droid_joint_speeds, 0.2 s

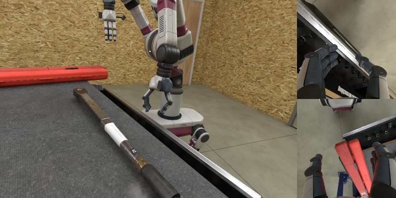R joints 166 2 58 82 151 81 148, 514 35 426, 0 0 -100, 0 100 0, 126, tips 0 -75 145, 23 74 147, 0 74 147, -23 74 147. L joints 170 15 -50 133 59 -22 -138, 363 490 158, 13 0 -99, -84 53 -11, 46, tips 0 33 145, 23 -31 146, 0 -31 146, -23 -31 147. Torso joints 114. Camera 625 1115 447, -32 -88 -34, -95 31 8

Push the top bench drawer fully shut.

[0.00, 0.00, 0.00, 0.00, 0.00, 0.00, 0.00, 0.00, 0.000, 0.000, 0.000, 0.000, 0.000, 0.000, 0.000, 0.000, 0.000, 0.000, 0.000, 0.000, -0.02, 0.12, -0.36, 0.11, 0.83, -0.18, -0.51, 0.63, 0.000, 0.000, 0.000, 0.000, 0.000, 0.000, 0.000, 0.000, 0.000, 0.000, 0.000, 0.000, -0.001]
